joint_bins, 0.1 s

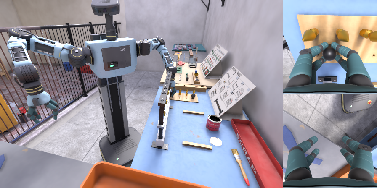R joints 43 126 -58 129 105 -68 -71, 271 -459 222, 0 0 -100, 18 98 0, 59, tips 19 -38 131, 19 37 131, -19 37 131, -19 -37 131. L joints 84 124 -130 131 -121 54 59, 176 437 30, 2 1 -100, 73 69 2, 5, tips 19 10 131, 19 -12 131, -19 -11 131, -19 20 131. Torso joints 691. Base. Camera 970 -341 618, -76 45 -47, 53 85 -3

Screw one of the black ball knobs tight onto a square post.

128 128 128 128 128 128 128 135 128 128 128 128 128 128 128 128 128 128 128 128 128 128 128 128 128 128 128 0 128 122 125 128 138 123 128 138 123 128 118 123 128 128 128 128
